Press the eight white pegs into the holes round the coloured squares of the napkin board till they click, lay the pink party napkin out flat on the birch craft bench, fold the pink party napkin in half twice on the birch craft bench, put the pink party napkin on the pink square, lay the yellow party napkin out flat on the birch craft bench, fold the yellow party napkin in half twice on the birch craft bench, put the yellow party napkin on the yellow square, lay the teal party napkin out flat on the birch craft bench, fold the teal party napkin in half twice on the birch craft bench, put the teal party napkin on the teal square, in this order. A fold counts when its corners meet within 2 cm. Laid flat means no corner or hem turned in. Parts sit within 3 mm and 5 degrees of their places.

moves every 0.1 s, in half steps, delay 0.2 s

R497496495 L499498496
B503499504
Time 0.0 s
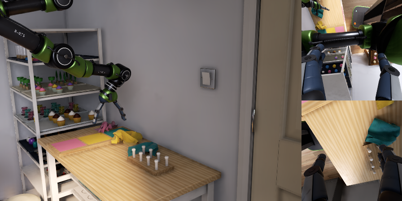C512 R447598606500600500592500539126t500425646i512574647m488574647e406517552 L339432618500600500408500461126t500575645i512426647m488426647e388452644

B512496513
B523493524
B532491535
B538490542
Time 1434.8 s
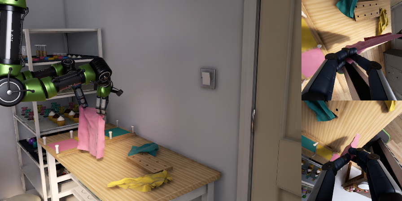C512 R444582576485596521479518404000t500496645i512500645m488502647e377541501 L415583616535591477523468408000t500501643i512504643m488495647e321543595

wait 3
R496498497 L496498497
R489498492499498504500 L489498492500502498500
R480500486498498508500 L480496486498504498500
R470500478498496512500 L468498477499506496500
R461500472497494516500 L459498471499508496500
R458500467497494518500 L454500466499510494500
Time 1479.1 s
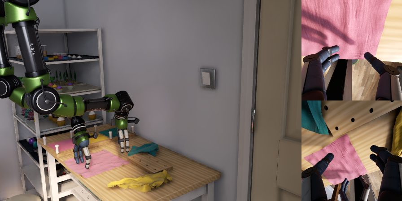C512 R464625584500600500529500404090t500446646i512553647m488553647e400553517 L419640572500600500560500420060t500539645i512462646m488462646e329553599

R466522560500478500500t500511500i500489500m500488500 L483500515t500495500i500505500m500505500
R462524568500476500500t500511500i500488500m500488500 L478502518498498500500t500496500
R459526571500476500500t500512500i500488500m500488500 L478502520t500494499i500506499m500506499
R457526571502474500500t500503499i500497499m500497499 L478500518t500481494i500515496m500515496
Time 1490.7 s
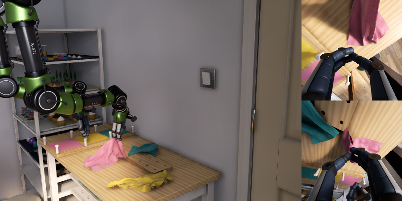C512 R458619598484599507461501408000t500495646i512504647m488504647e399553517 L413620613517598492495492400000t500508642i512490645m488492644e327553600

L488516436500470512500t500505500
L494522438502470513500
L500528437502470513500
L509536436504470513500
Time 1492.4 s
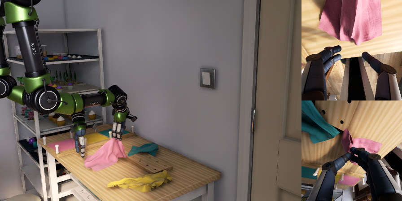C512 R458619598484599507464501407000t500495646i512504647m488504647e400553518 L414632587500600500538500408050t500534646i512467647m488467647e324553599

R504500513499466496500
R502502511501466496500
R502500511501464496500
R502500511500464498500
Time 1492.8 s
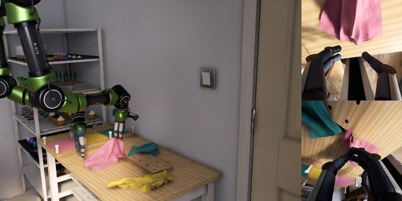C512 R459619600485599503481500402000t500495646i512504647m488504647e403552521 L414632587500600500538500408050t500534646i512467647m488467647e324553599

R504500511498464498500
R504500511498466498500
R504500511498464498500
R504500511501464496500
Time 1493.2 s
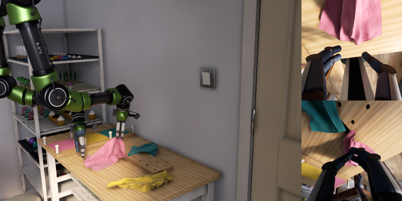C512 R460619602487599500501500400000t500495646i512504647m488504647e407551525 L414632587500600500538500408050t500534646i512467647m488467647e324553599

R502500511501466496500
R502500511500470498500
R501500506500478498500
R499500504500486500500
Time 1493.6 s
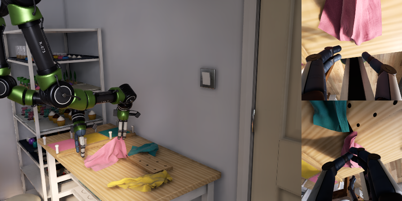C512 R461620604489599497522500402000t500495646i512504647m488504647e410550528 L414632587500600500538500408050t500534646i512467647m488467647e324553599

hold
R498498500
hold
hold
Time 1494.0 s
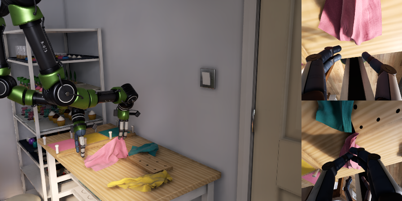C512 R461620605490599496532500405000t500495646i512504647m488504647e412549530 L414632587500600500538500408050t500534646i512467647m488467647e324553599

L506504499500496500500t500508500i500492500m500492500
L515508499500492500500t500516500i500484500m500484500
L525512497500488500500
L534516494500486498500
L538520493500484498500
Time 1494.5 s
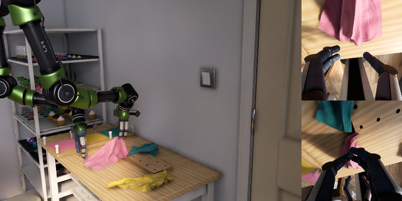C512 R461620605489599496532500405000t500495646i512504647m488504647e412549530 L415633587500600500540500408062t500540646i512461647m488461647e325553600

L540522494502482498500
L536526495500484498500
L530528494500488498500
L519528496
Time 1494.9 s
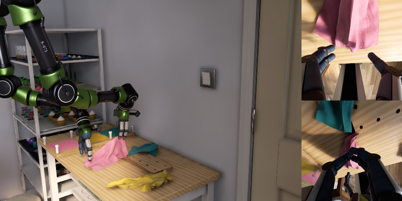C512 R461620605489599496532500405000t500495646i512504647m488504647e412549530 L421636587500600500548500412081t500549646i512451647m488451647e331553600

L509524498500496500500
L502516498
L498508500
hold
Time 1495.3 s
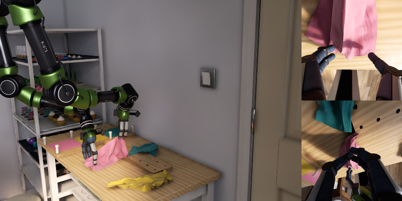C512 R461620605489599496532500405000t500495646i512504647m488504647e412549530 L425641586500600500553500415081t500550646i512451647m488451647e336553600

hold
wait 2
L498500500
L498504498
L498508498
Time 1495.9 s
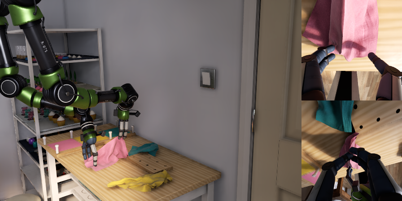C512 R461620605489599496532500405000t500495646i512504647m488504647e412549530 L425642586500600500553500415081t500550646i512451647m488451647e336553600

L500510500
L500512500
L500510500
L500510500
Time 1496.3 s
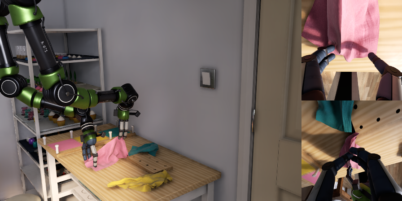C512 R461620605489599496532500405000t500495646i512504647m488504647e412549530 L425643586500600500553500415081t500550646i512451647m488451647e337553600

L500510500
L498508500
hold
L498502500
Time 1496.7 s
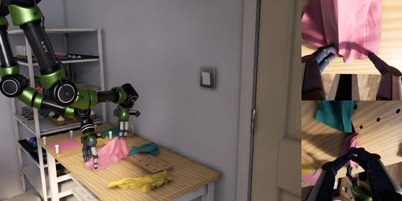C512 R461620605489599496532500405000t500495646i512504647m488504647e412549530 L426645586500600500553500415081t500550646i512451647m488451647e338553600

hold
hold
hold
L498502500
hold
L498504500
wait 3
L498504498t500508500i500493500m500493500
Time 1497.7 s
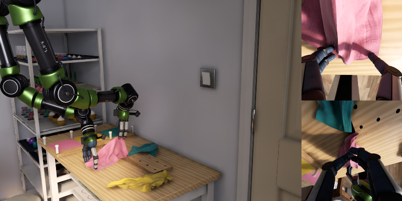C512 R461620605489599496532500405000t500495646i512504647m488504647e412549530 L426646586500600501553501415081t500550646i512451647m488451646e339552600

L502504492t500509500i500492500m500492500
L502502490t500509499i500492499m500491500
Lt500506499i500494499m500494500
L499502496m500496500
Lt500500501i500501500m500499500
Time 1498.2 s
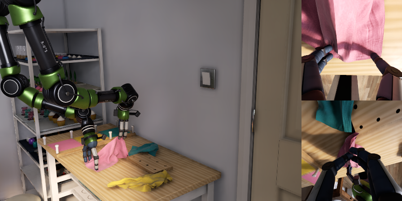C512 R461620605489599496532500405000t500495646i512504647m488504647e412549530 L426646585500600501553501415095t500557646i512445646m488445647e339552600

Lt500491501i500508501m500506501
Lt500483501i500514501m500513501
Lt500475500i500519501m500520501
Lt500479499i500517500m500519500
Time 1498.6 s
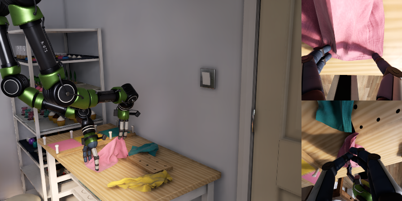C512 R461620605489599496532500405000t500495646i512504647m488504647e412549530 L426646585500600500553500415098t500559646i512444646m488442646e339552600

Lt500488498m500515499
Lt500492498i500511499m500513499
Li500509499m500510499
Lt500498500i500507500
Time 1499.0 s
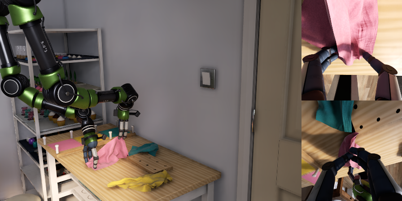C512 R461620605489599496532500405000t500495646i512504647m488504647e412549530 L426646585500600501553501415056t500534645i512462647m488459647e339552600

L499502494t500507502i500496501m500497501
L502502490t500521503i500481502m500482502
L502502490t500529501i500472501m500473501
L499504494t500524500i500472500m500473500
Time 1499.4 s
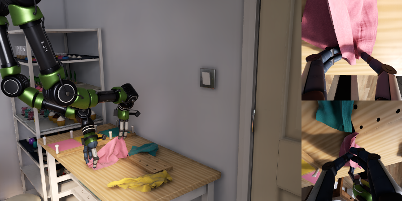C512 R461620605489599496532500405000t500495646i512504647m488504647e412549530 L427646585500600500553500415047t500532645i512468646m488467646e339552600

Lt500515499i500477498m500478498
Lt500507499i500484497m500485497
Lt500505499
Lt500501499i500499500m500501500
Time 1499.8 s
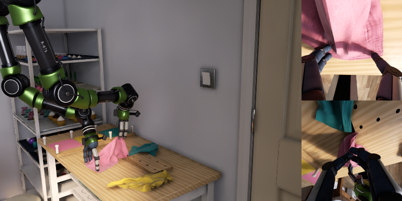C512 R461620605489599496532500405000t500495646i512504647m488504647e412549530 L427646583500600501553500415103t500560646i512440647m488439647e340552599

Lt500492501i500510502m500510502
Lt500482502i500518504m500518504
Lt500476501i500521503m500521503
Lt500485501i500515502m500515502
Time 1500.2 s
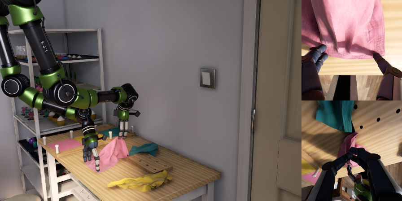C512 R461620605489599496532500405000t500495646i512504647m488504647e412549530 L427646584500600500553500415111t500562645i512434646m488435646e340552599

Lt500494499i500510500m500510500
Lt500498499i500509499m500509499
Lt500500499i500507499m500507499
Lt500499499
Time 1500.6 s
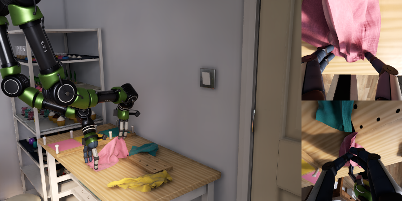C512 R461620605489599496532500405000t500495646i512504647m488504647e412549530 L427646584500600501553501415076t500542647i512449648m488449648e340552599

Lt500499499i500505499m500505499
L498498500500500500500m500504500
L498492500i500504500
L498484500t500499500i500503500m500503500
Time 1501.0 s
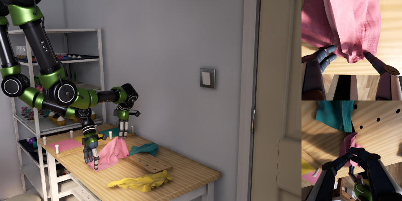C512 R461620605489599496532500405000t500495646i512504647m488504647e412549530 L427646584500600501553501415070t500541645i512454647m488455647e340552599

L496474497498500498500
L496466497t500506500i500497500m500497500
L496470497t500514500i500488500m500488500
L500506500500500500500t500521500i500481500m500481500
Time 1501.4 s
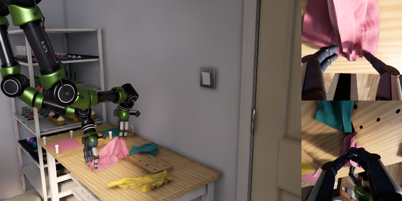C512 R461620605489599496532500405000t500495646i512504647m488504647e412549530 L427644583500600501553501415065t500540645i512458646m488459646e339552599

L500518500m500484500
hold
hold
hold
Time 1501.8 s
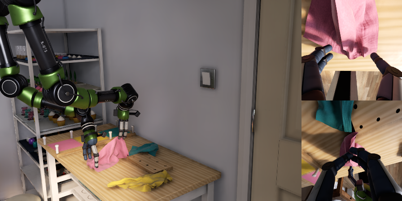C512 R461620605489599496532500405000t500495646i512504647m488504647e412549530 L427643583500600500553500415099t500559645i512443647m488443647e338553599

L500498500505498503500
L502496502511496508500
L505494503516494511500
L507496504516492511500
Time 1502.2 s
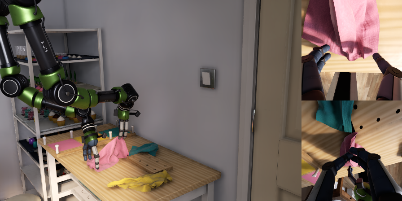C512 R461620605489599496532500405000t500495646i512504647m488504647e412549530 L427644583500600501553501415105t500562645i512439646m488440647e339552599

L506496501513494507500
hold
hold
hold
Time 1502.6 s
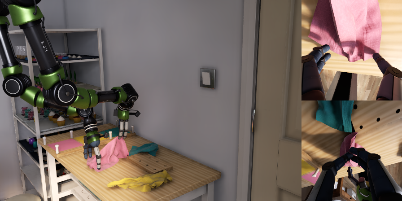C512 R461620605489599496532500405000t500495646i512504647m488504647e412549530 L428643584494599509556511418105t500562645i512439646m488440647e342552599

hold
hold
L498502500
L498504500
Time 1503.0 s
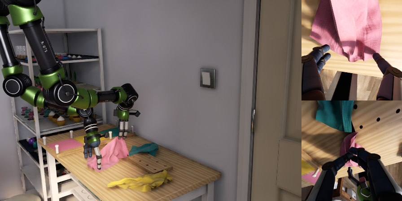C512 R461620605489599496532500405000t500495646i512504647m488504647e412549530 L428643584493599511556513418105t500562645i512439646m488440647e343552598

L500506500
L500508500
L500508500
L498508500
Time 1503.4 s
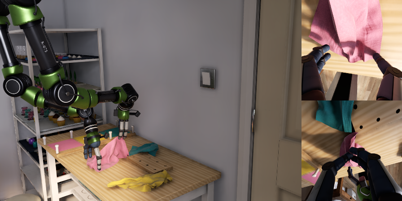C512 R461620605489599496532500405000t500495646i512504647m488504647e412549530 L428644584493599511556513418105t500562645i512439646m488440647e343552598

L498506500
L498498500
hold
hold
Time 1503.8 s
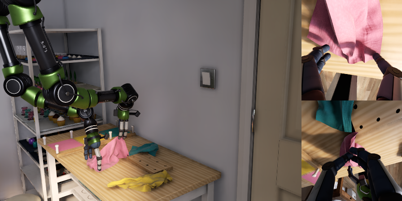C512 R461620605489599496532500405000t500495646i512504647m488504647e412549530 L428644584494599510556512418105t500561645i512439646m488440647e343552598

Lt500501501
hold
hold
hold
L498502500
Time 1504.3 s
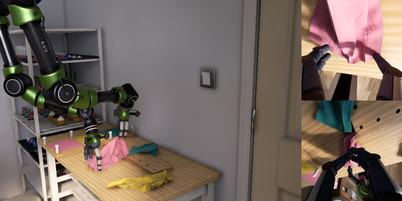C512 R461620605489599496532500405000t500495646i512504647m488504647e412549530 L428644584493599510556512418106t500563646i512439646m488440647e343552598

hold
Lt500500499
L500502498
L504502493t500500499
L509502485
L512502482
L514502482
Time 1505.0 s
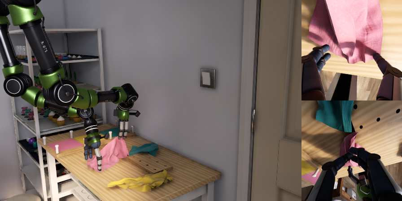C512 R461620605489599496532500405000t500495646i512504647m488504647e412549530 L429644584493599510556512418105t500562645i512439646m488440647e344552598

L511504484
L511504484
L512504482
L512504482t500501501
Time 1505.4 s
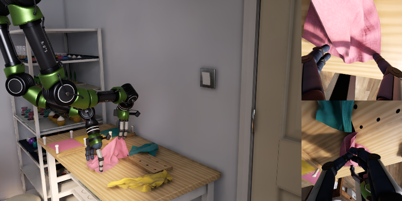C512 R461620605489599496532500405000t500495646i512504647m488504647e412549530 L431644581494599510556512418105t500562645i512439646m488440647e347551598

L512504482
L512504482
L512504482
L509504485
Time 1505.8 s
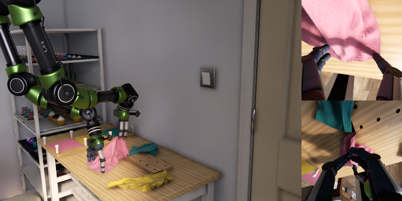C512 R461620605489599496532500405000t500495646i512504647m488504647e412549530 L434644578494599510556511418105t500561646i512439646m488440647e349550597

hold
hold
Lt500502499
hold
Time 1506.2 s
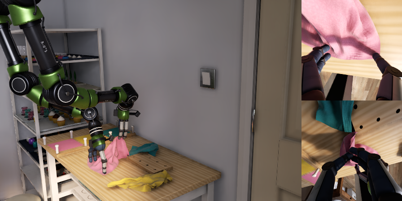C512 R461620605489599496532500405000t500495646i512504647m488504647e412549530 L436644576494599509556511418105t500561646i512439646m488440647e352550596

L498504500
hold
hold
hold
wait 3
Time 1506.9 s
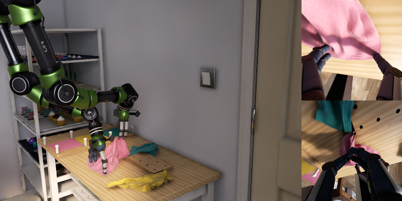C512 R461620605489599496532500405000t500495646i512504647m488504647e412549530 L436644576494599510556511418106t500563646i512439646m488440647e352550596

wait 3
Lt500501501
Lt500500501
hold
L498498500500500500500
L498488500502500502500
L498478502
L498476500
hold
Lt500500499
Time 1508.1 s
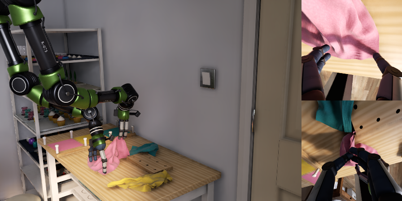C512 R461620605489599496532500405000t500495646i512504647m488504647e412549530 L436643576493599510556512418106t500563646i512439646m488440647e352550596

hold
hold
hold
hold
hold
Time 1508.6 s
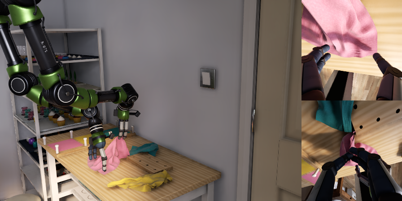C512 R461620605489599496532500405000t500495646i512504647m488504647e412549530 L436641576493599510556512418106t500562645i512439646m488440647e351550596

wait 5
L491498506498502500500t500497500i500502500m500501500
L481494513496506497500t500489500i500511500m500510500
L472492519495510497500t500487500i500513500m500512500
L467490524493514495500t500487500i500513500m500512500
L464488528493514495500t500487500i500512500m500512500
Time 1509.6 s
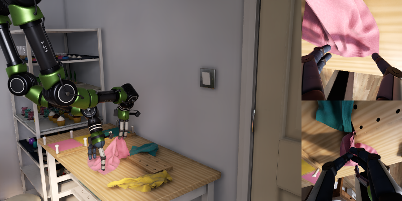C512 R461620605489599496532500405000t500495646i512504647m488504647e412549530 L434641577494599509555511417095t500557645i512445646m488444647e349550597

L464488529493514495500t500487500i500512500m500512500
L468490526493512496500t500487500i500512500m500512500
L474492519495510497500t500488500i500512500m500512500
L486496511t500489500i500512500m500512500
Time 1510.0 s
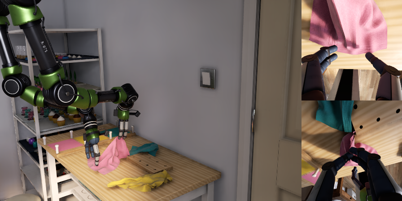C512 R461620605489599496532500405000t500495646i512504647m488504647e412549530 L429639582497600505548506413065t500541645i512459646m488459647e342552599

L491498506t500496500i500503500m500503500
Lt500485497i500511498m500512498
Lt500498500i500502500m500502500
Lt500486496i500512497m500512497
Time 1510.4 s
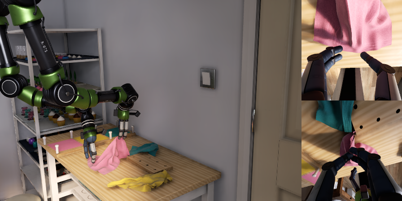C512 R461620605489599496532500405000t500495646i512504647m488504647e412549530 L426639584499600503545504411044t500530645i512470646m488469647e338553599

Lt500505502i500499501m500499501
hold
hold
L500502498
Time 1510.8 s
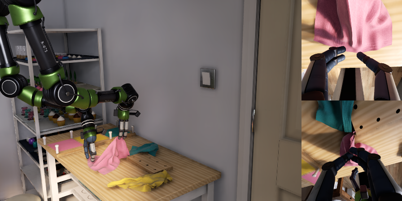C512 R461620605489599496532500405000t500495646i512504647m488504647e412549530 L426638584499600503545504411029t500523644i512477645m488476646e338553599

L502506500t500501500
L502510500498500500500
L502512502
L504512503
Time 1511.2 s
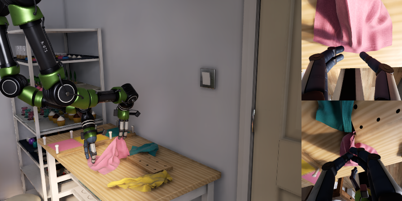C512 R461620605489599496532500405000t500495646i512504647m488504647e412549530 L426639584499600503545504411038t500528646i512473647m488473647e338553599

L504512503
L502512500500502500500
L502512500
L502512500
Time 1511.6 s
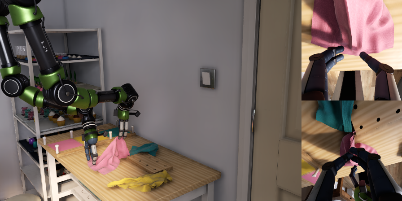C512 R461620605489599496532500405000t500495646i512504647m488504647e412549530 L427641584499600503545503411038t500528646i512473647m488473647e340552599

L502512500
L500514500
L498514500
L498512500498500500500
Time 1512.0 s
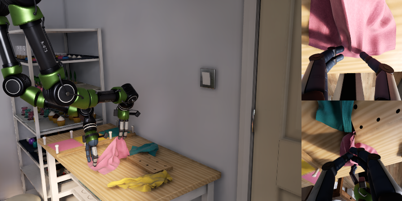C512 R461620605489599496532500405000t500495646i512504647m488504647e412549530 L428644585499600503544503410038t500528646i512473647m488473647e342552599

L498512500
hold
L498504500
hold
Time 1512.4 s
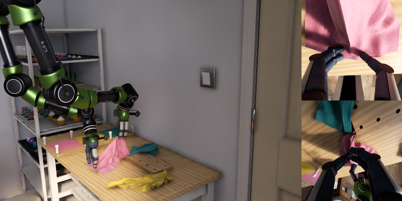C512 R461620605489599496532500405000t500495646i512504647m488504647e412549530 L428646584499600502544502410038t500528646i512473647m488473647e343552599

hold
L498504500
hold
L498506500
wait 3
Lm500501499
Lt500502500
hold
hold
Lt500502501m500500501
